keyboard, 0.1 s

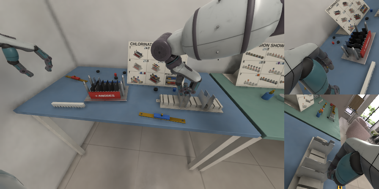R 215 312 374, 6 100 -2, 95 -7 -32, 0, tips 21 50 152, 25 65 154, 9 54 84. L -507 211 431, 0 100 0, -60 0 -80, 50, tips 22 -23 153, 30 -93 154, 6 -93 154. Camera 417, 0 65 76, 100 0 0

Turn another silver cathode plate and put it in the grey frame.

R> middle 0 0 -2
